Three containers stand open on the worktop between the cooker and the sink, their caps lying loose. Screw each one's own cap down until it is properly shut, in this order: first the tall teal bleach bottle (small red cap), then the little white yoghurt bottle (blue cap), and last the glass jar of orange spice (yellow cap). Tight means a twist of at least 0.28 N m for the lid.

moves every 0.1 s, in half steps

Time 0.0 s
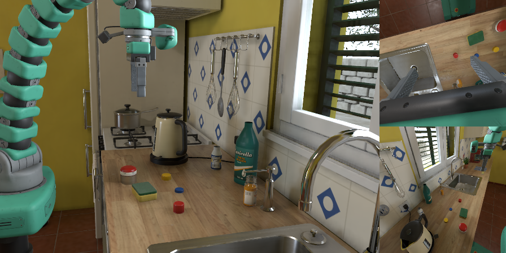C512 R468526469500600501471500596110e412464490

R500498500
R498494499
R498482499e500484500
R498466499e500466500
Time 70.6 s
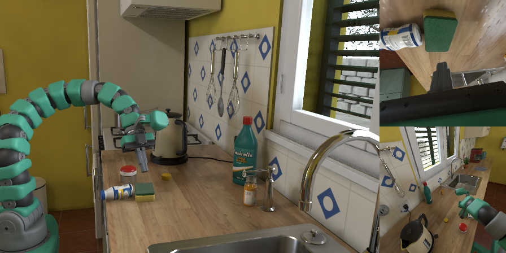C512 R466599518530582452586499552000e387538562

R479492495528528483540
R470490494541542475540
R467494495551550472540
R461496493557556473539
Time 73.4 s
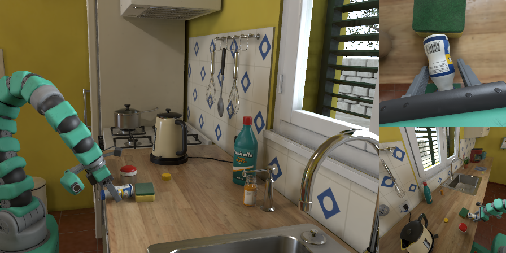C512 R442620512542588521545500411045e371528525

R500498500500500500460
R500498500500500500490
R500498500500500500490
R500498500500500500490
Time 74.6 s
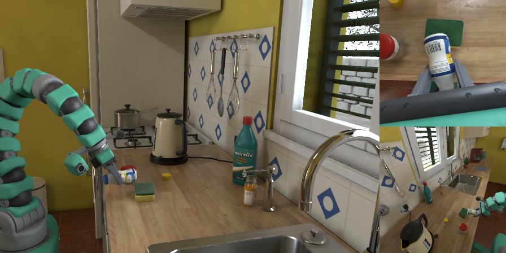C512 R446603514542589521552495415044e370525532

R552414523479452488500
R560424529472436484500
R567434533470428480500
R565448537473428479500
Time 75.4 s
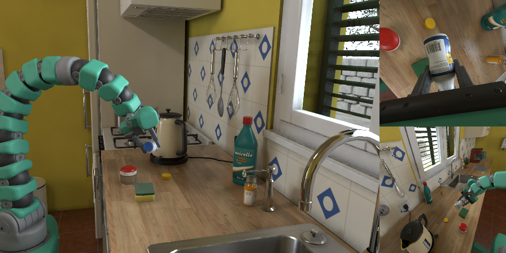C512 R472581530542586528588454509044e384516524

R562484552481426470500
R563488553484426467500
R561490556484426463500
R562496559485428461500
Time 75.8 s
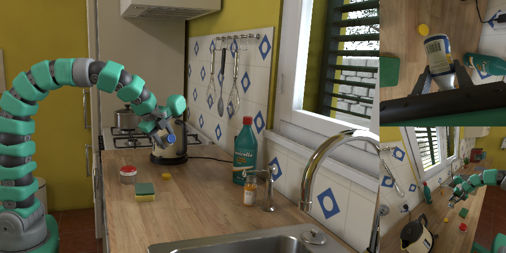C512 R486579542543581540556442559044e396516516

R559500559487430459500
R560506561485430458500
R558508564487432455500
R558510564489434452500
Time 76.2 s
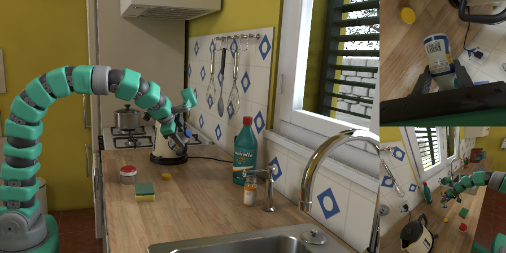C512 R499580555543573553500441581044e409520510

R560516565489436449500
R556520570488438446500
R559526574489442442500
R560526575488444439500
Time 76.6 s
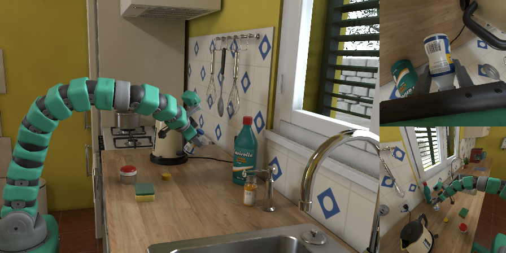C512 R512585570543562566443462573044e425530507

R557528575488448439500
R560538579490452440500
R557546583493462449500
R554548578499474463500
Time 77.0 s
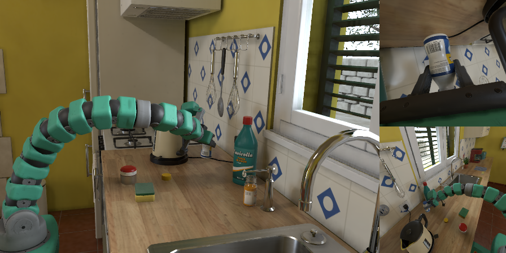C512 R525593586542550576414495551044e441546511

R546554570500486478500
R538554558
R524550543
R513538523
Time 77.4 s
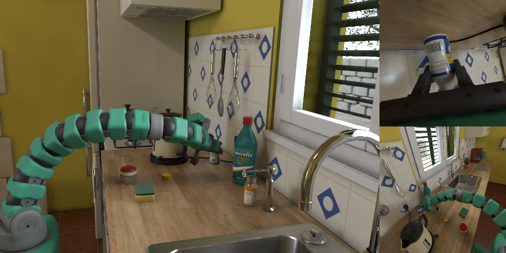C512 R532603597542547578412500547044e450558522

R503522509
hold
hold
hold
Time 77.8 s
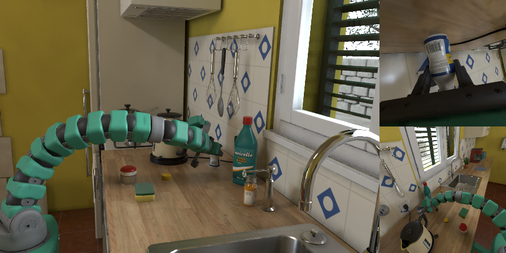C512 R532606598542547578412500547044e450560524

hold
R500502500
R500506500
R500508500
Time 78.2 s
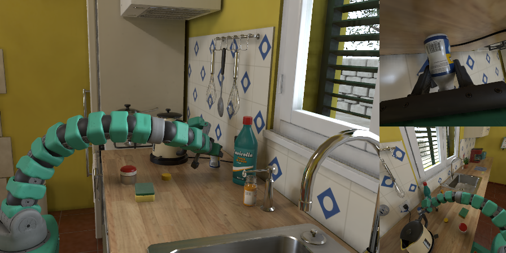C512 R533607598542547578412501547044e451561524

R498508499
R498508499
R498508499
R498508499
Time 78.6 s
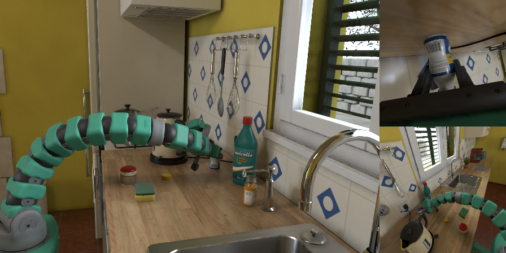C512 R533609598542546578412500548044e451562523

R500496500500500500535
R499496502
hold
R498498499
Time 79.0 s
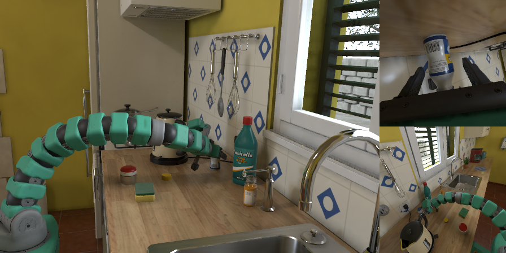C512 R533609598542547578412500548079e451562523

hold
hold
R488484482
R478470461
R468454440
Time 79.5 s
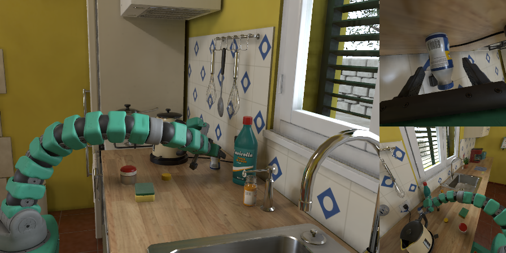C512 R531606594543547577412501548079e449559519

R465448428496502502500
R472442413494518505500
R480448409490534508500
R493454401489548509500
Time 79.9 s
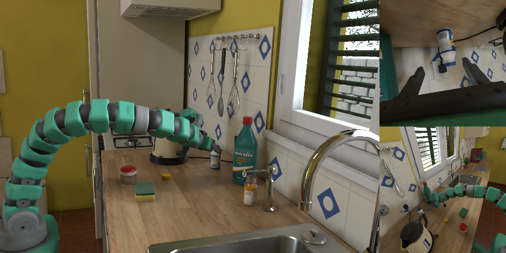C512 R525595576552551569420501560079e437546507

R503466400487556513500e434422518
R510472400487560515500e445432542
R517474400489564517500e457444563
R525480403492566516500e475462572
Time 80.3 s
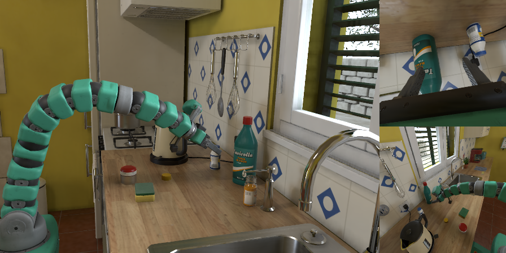C512 R527589555569562537453500588079e425531513

R529482408493566514500e493480578
R532486410497566512500
R532494413498568511500
R539496415498568506500
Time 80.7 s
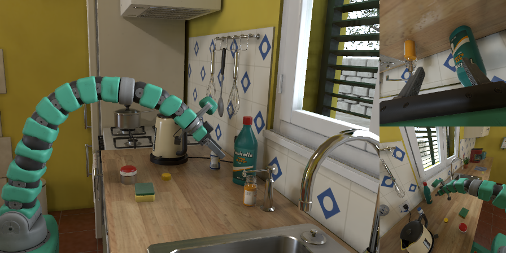C512 R533587535571570500500499600079e426529529

R542500420497568501500
R545508431498564499500
R545514441499560497500
R543518452498544496500e570552500
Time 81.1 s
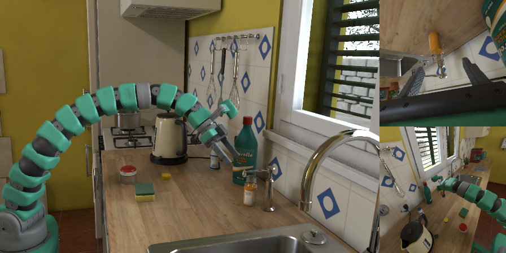C512 R542589520562571467547500588079e441540535

R536522464498528496500
R522514481499514497500
hold
hold
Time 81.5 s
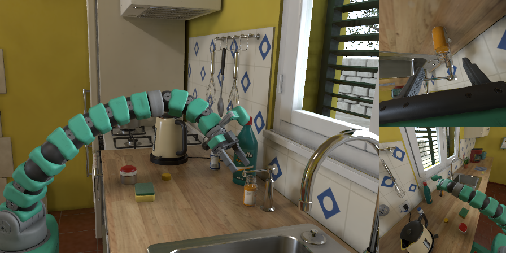C512 R547592515557571459558500581079e449546534

R499498502
hold
hold
R510520492
